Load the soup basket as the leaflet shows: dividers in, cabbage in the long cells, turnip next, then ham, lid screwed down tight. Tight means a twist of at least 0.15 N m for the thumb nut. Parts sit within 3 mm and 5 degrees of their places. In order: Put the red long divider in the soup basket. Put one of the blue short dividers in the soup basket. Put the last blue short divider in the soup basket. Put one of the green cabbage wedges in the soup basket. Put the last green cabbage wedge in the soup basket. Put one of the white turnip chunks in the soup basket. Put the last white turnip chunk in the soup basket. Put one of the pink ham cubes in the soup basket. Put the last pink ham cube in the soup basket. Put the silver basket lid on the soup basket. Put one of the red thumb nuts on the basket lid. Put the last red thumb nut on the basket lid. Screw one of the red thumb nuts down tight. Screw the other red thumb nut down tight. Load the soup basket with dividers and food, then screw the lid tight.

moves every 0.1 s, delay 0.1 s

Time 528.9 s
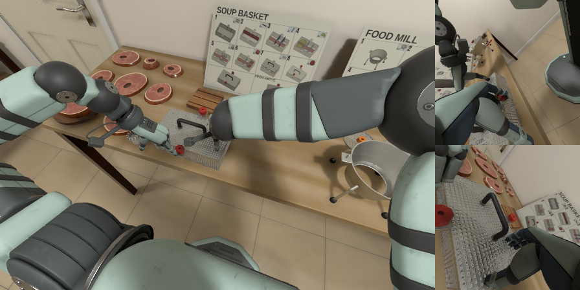C557 R497617334499600501487499599069t512497604i517580606m503578604r490581602e544526276 L456614320490599501401490510059t513511603i515413605m506464562r491466555e385564287 E519556

L501500512i497501500
L505500512i499496499
L508500511i499493498
L511500509i499491497
L512500506i499489496
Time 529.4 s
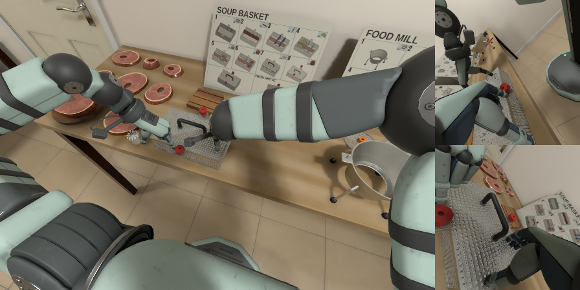C557 R497617334500600501488499599069t512497604i517580606m503578604r490581602e544526276 L457614325489599501401489509056t513511603i514419606m506464562r491466555e387560290 E519556

L512500502i500488496
L510499499i501490496e503500505
L507499496i501496499e501502502
L504500493i500503501
L502500491i500503501
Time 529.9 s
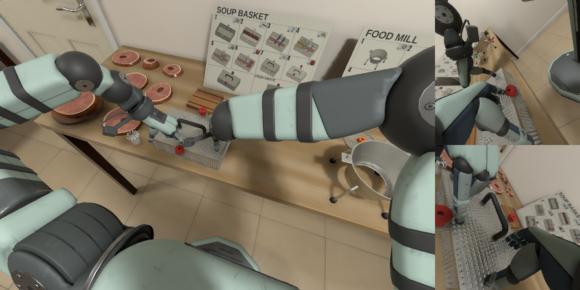C557 R497616333499600501487499599069t512497604i518580606m503578604r490581602e544526275 L462614326489599501401489509062t513511603i513407602m506464562r491466555e389557292 E519556

L500500489i500503501
L497500489
L494501489i502504502
L491501491
L489501493i502509504
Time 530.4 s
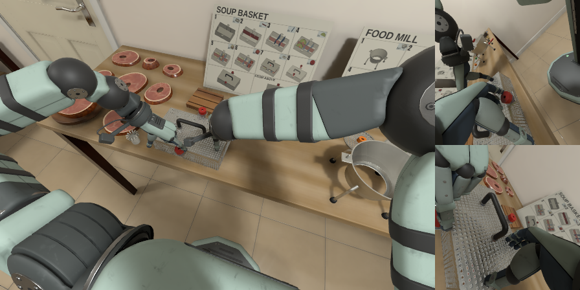C557 R496616333499600501487499599069t513497604i518580606m503578604r490581602e544526275 L461614321490599502401490509063t513511603i511405601m506464562r491466555e387560289 E519556

L488501497i501511504
L489501501i499511504
L492501505i498509503
L495500507
hold
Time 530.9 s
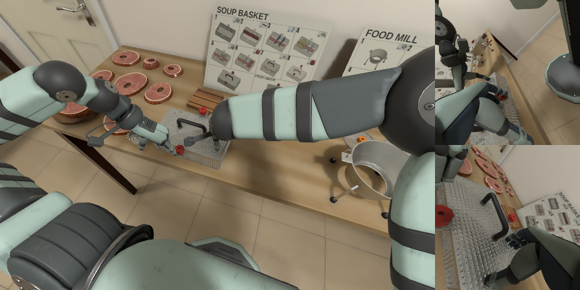C557 R497616334499600501487499599069t512498604i517580606m503579604r490581602e544526276 L456614320490599501401490510059t513511603i516414605m506464562r491466555e385565287 E519556

L500500503i497500500
L500500501i499496498
Li500495498
hold
L501500502
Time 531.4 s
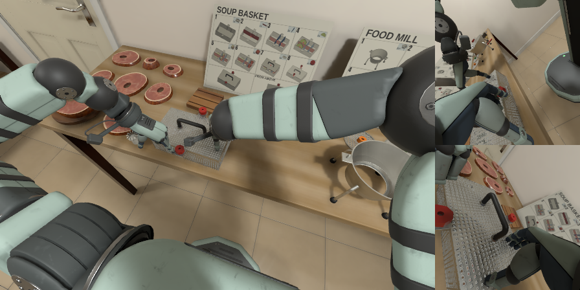C557 R497616334499600501487499599069t512497604i517580606m503578604r490581602e544526276 L455614321489599501401489509058t513511603i513416605m506464562r491466555e385564287 E519556

L501500505
L502500506i499495498
L502500506i499493498
L503500505i499492497
L505499505i499491497
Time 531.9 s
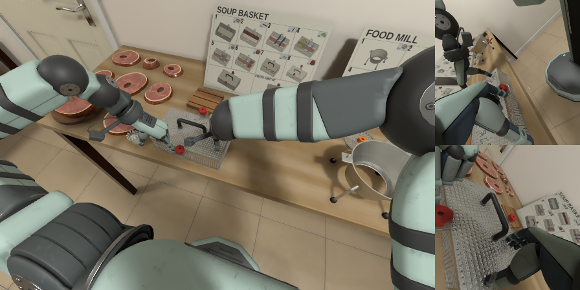C557 R497616334499600501487499599069t512497604i517580606m503578604r490581602e544526276 L455614324489599501401489509058t513511603i514416606m506464562r491466555e386562288 E519556

L506500505i498490496
L506500505i499488496
L507499504i499487495
L507499503i500487495
L507499502
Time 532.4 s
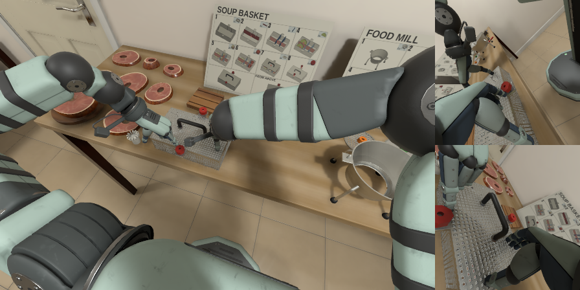C557 R497616333499600501487499599069t512497604i517580606m503578604r490581602e544526275 L458614326489599501401489509060t513511603i511412604m506464562r491466555e388560290 E519556

L506499501i502493497
L506500501i503496499
L506500500i502502501
L506500499i501506503
L506500499i500506503
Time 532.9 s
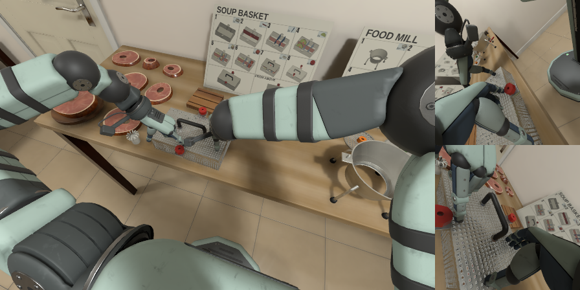C557 R497616333499600501487499599069t512497604i518580606m503578604r490581602e544526275 L460614327489599501401489509063t513511603i513405601m506464562r491466555e389557292 E519556

L505500498
L504500496
L503499495
L502499494i500501500
L501500494
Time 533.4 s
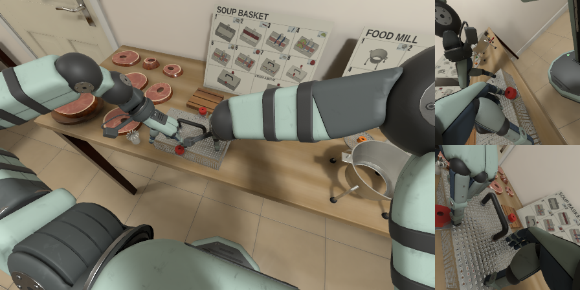C557 R497616333499600501487499599069t512497604i518580606m503578604r490581602e544526275 L462614325489599502401489509061t513511603i512410603m506464562r491466555e389557292 E519556

L500500494
L499500494i501502501
L498500494
L498501494i501504502
L497501495
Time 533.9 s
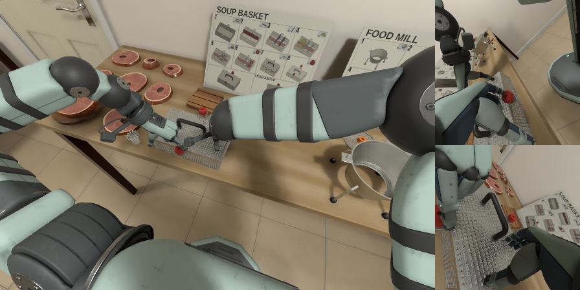C557 R497616333499600501487499599069t512497604i518580606m503578604r490581602e544526275 L462613322490599502401490509062t513511603i512407602m506464562r491466555e388558291 E519556

L496500495i502507503
L495500495i502508503
L494501496i502510504
L494501497i501511504
L494500497i500511504
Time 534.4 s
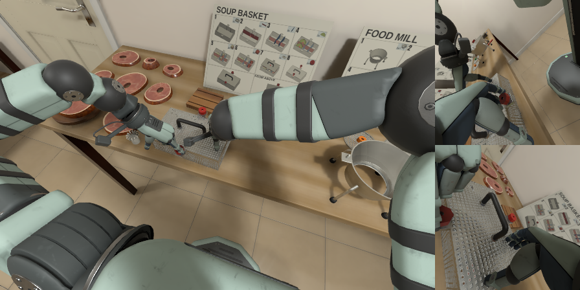C557 R496616334499600501487499599069t513497604i518580606m503578604r490581602e544526276 L460613320490599502401490509063t513511603i515407602m506464562r491466555e386561289 E519556

L494500498i499511503
L494500500
L495500502i498505501
L496500501i498497499
L497500502i498493498
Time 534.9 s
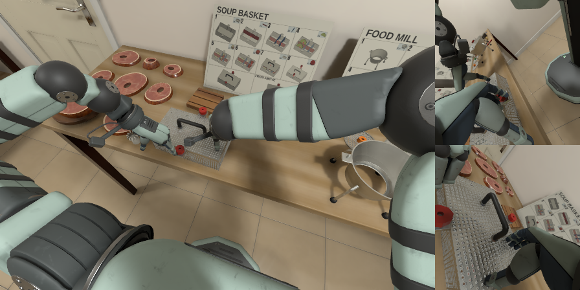C557 R497616334499600501487499599069t512497604i517580606m503578604r490581602e544526276 L457614319490599502401489509057t513511603i514418606m506464562r491466555e385564287 E519556

L497500504
L497500506i499495499
L498499507i498496499
L500499507
L502499507i497496498
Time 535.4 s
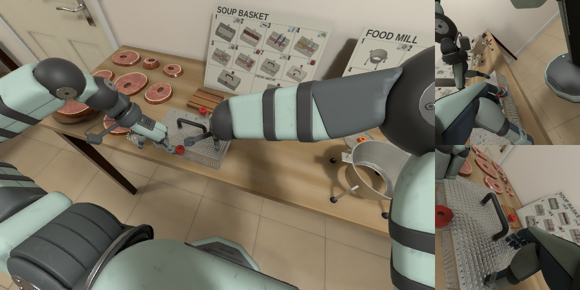C557 R497616334499600501487499599069t512497604i517580606m503578604r490581602e544526276 L455614321489599501401489510059t513511603i515413605m506464562r491466555e385564287 E519556

L503500507i496495498
L504500507i496493497
L505500507
L505499506i497492496
L505499505i498490496
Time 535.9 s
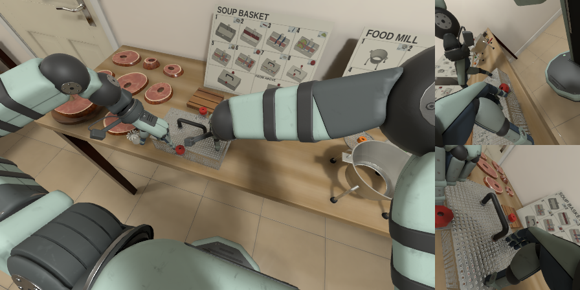C557 R497616334500600501488499599069t512497604i517580606m503578604r490581602e545526276 L456614324489599501401489509058t513510603i512416605m506464562r491466555e386561289 E519556

L506500505i499489495
L507500505i500489495
L507500503i501490496
L507499502i502492497
L506499502
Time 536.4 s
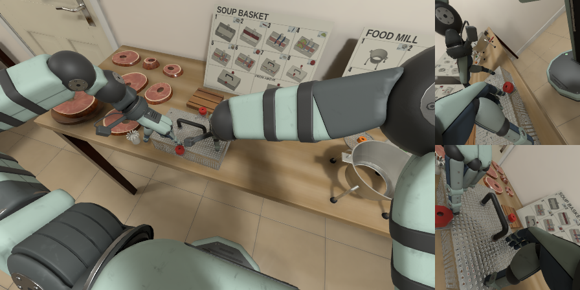C557 R497616333499600501487499599069t512497604i518580606m503578604r490581602e544526275 L458614327489599501401489509062t513511603i510408602m506464562r491466555e388559290 E519556

L506500501i502501501
L506501500i501506503
L506500499i501507503
L506500498
L505500497
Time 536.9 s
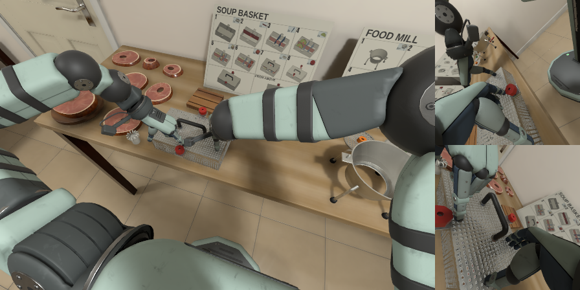C557 R497616333499600501487499599069t512497604i518580606m503578604r490581602e544526275 L461613327489599502401489509061t513511603i513410603m506464562r491466555e389557292 E519556

L504500496
L503500495
L502500494
L500500494
L499500494
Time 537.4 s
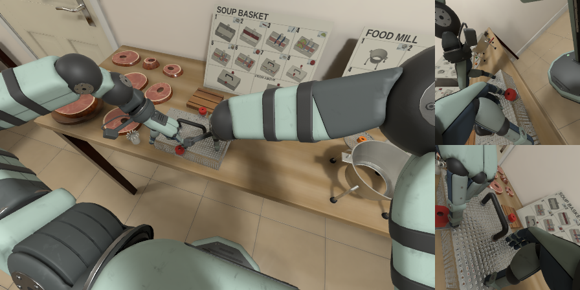C557 R497616333499600501487499599069t512497604i518580606m503578604r490581602e544526275 L463614324489599502401489509061t513511603i513410603m506464562r491466555e389557292 E519556

L499500494
L499500494i501502501
L498500494i502503501
L497501494i502505502
L496501494
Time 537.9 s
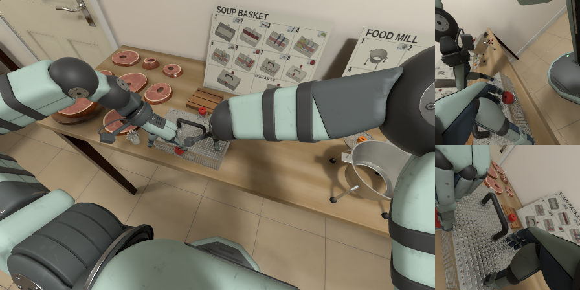C557 R497616333499600501487499599069t513497604i518580606m503578604r490581602e544526275 L462613322490599502401490509062t513511603i512407602m506464562r491466555e387559290 E519556

L496501495i502507503
L495500496i502509503
L494500497i502510504
L493500497i501511504
L493500497i501513504
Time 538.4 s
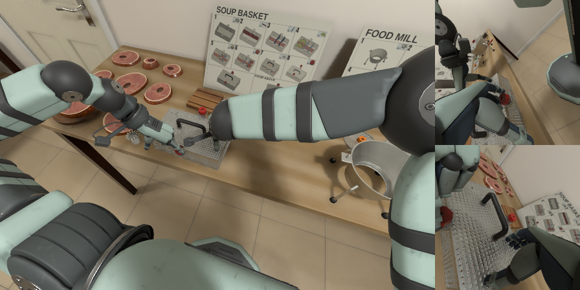C557 R496616333499600501487499599069t513497604i518580606m503578604r490581602e543526275 L460613320490599502401490509064t513511603i514405601m506464562r491466555e386561288 E519556

L493501499i499513504
L494501502i499510502
L495500502i498506501
L497500502i499495499
L497500504i499491498
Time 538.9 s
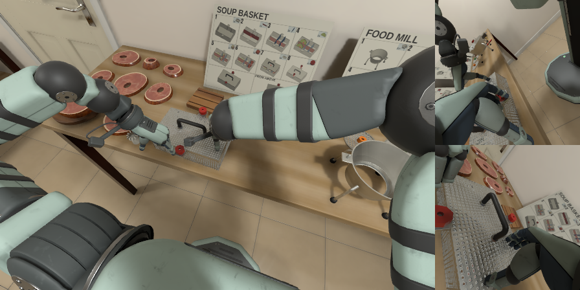C557 R497616334499600501487499599069t512497604i517580606m503578604r490581602e544526276 L457614319490599502401489509056t513511603i514421606m506464562r491466555e385564287 E519556

L497501505
L499500506i499494498
L501500506i499494498
L502500507i498494498
L502499507i497493497
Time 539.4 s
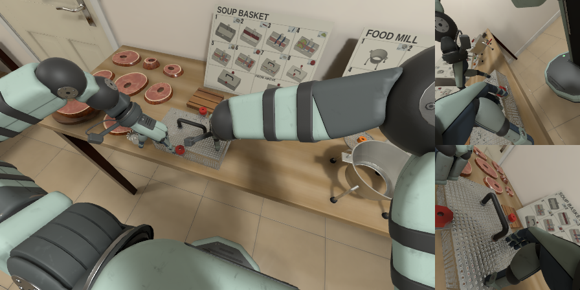C557 R497616334500600501487499599069t512497604i517580606m503578604r490581602e544526276 L455614322489599501401489509059t513511603i515414605m506464562r491466555e385564287 E519556

L504499507
L505499507i496492496
L506499507i496490496
L501500499i496489495
Li495487494
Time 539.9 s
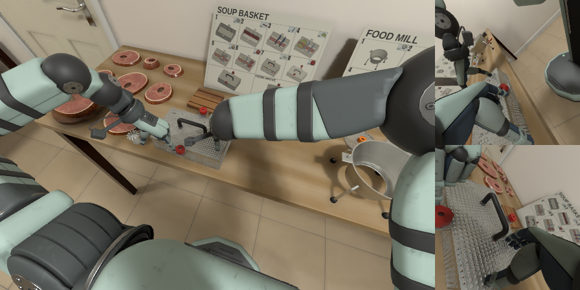C557 R497616334500600501488499599069t512498604i517580606m503579604r490581602e545526276 L456614324489599501401489510058t513510603i516416606m506464562r491466555e387561289 E519556

Li495488494
L502499501500500500500i496488494
Li496487494
hold
L502497501i498487494
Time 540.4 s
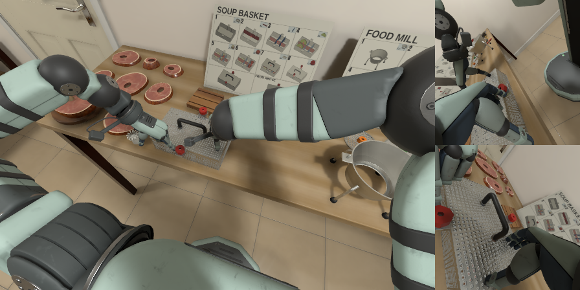C557 R497616334499600501487499599069t512497604i517580606m503579604r490581602e545526276 L455614323489599501401489510059t513511603i512413604m506464562r491466555e386562288 E519556

L501493501500499499500i498487494
L502489501500498499500
L506488500501496499500i499488494
L512490499501492498500i500488494
L516494498500488497500i502502501
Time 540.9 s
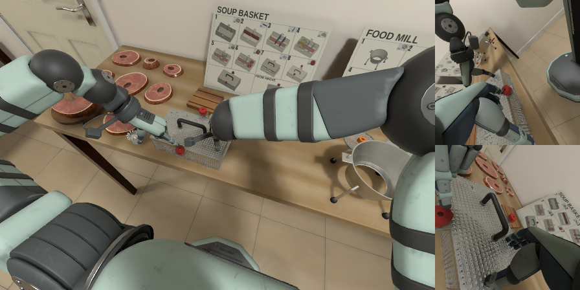C557 R497616333499600501487499599069t512497604i518580606m503578604r490581602e544526275 L456610323490599502401490506064t513511603i510403600m506464562r491466555e386562288 E519556

L518498497500485496500i502507504
L518499497501484496500i502506503
L519499497501483496500i501503501
L520499497500484496500
L518499497500486496500
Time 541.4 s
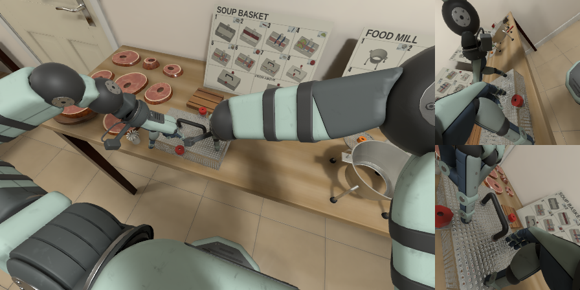C557 R497616334499600501487499599069t512497604i518580606m503578604r490581602e544526276 L465609322496600500403496477060t513511603i513411604m506464562r491466555e385563287 E519556

L514499498501488497500
L509499498500492498500
hold
L502500500500499499500
hold
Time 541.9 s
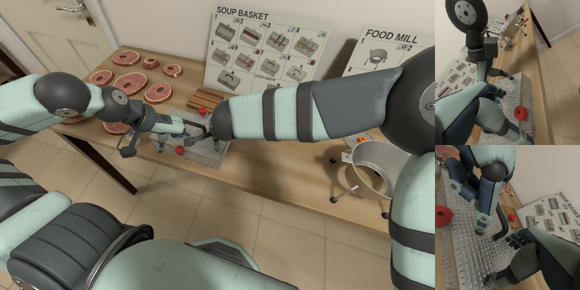C557 R497616334499600501487499599069t512497604i518580606m503578604r490581602e544526276 L471608321500600500407500463061t513511603i513411603m506464562r491466555e386561288 E519556

hold
hold
L500500500
L499500500
L499500500500500501500
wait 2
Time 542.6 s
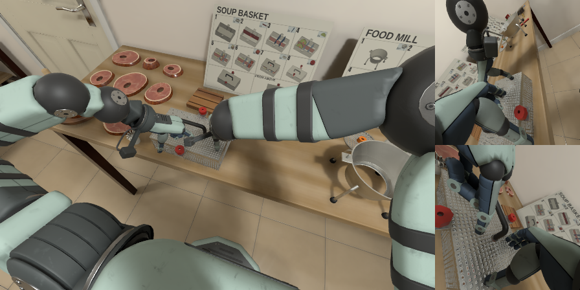C557 R497616334499600501487499599069t512497604i517580606m503578604r490581602e544526276 L470608321500600500407500463061t513511603i513411603m506464562r491466555e385562287 E519556

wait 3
Li501500500m499500502
Li503500501m499497515
Li505500501m498483533
Li506500501m500456538
Lm501455526
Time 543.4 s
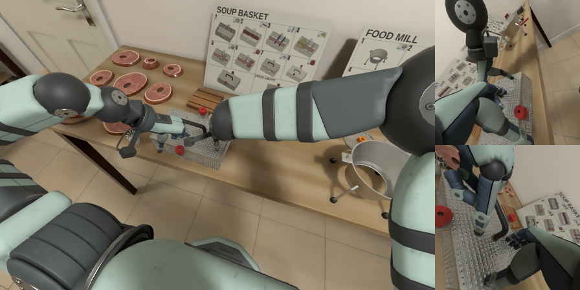C557 R497616334499600501487499599069t512497604i517580606m503578604r490581602e544526276 L470608321500600500407500463062t513511603i516410604m504461580r491466555e385561287 E519556

Lm502468508
Lm501483500
hold
Lt500499500i500501500m500501500
Lt500496501i500505501m500508500
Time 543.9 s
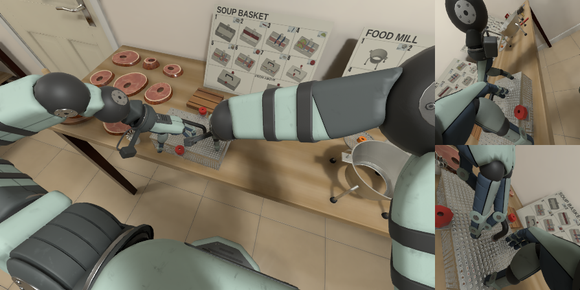C557 R497616334499600501487499599069t512497604i517580606m503578604r490581602e544526276 L470608321500600500407500463080t513511603i520412605m505411605r491466555e385561287 E519556

Lt500493501i500507500m500511500
Lt500491501i500507500m500511500
Lt500489500i500507499m500511500
Lt500489500i500507499m500511500
Lt500489500i500509500m500507500
